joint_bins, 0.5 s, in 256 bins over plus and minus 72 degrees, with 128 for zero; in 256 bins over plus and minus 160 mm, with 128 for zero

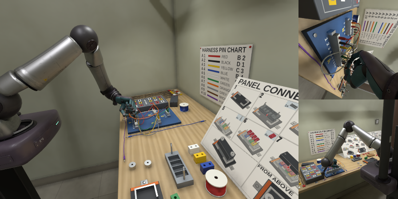R joints -22 62 38 98 -93 95 86, 462 186 70, 0 -83 -56, 100 0 0, 0, tips 18 38 107, 21 53 108, 6 45 63, -11 43 56, -22 42 51. Torso joints 663. Base. Camera 482 -495 405, 13 93 -35, 98 -18 -12

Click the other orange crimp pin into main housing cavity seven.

127 131 126 119 126 126 122 0 128 128 128 128 128 128 128 128 128 128 128 128 128 128 128 128 128 128 128
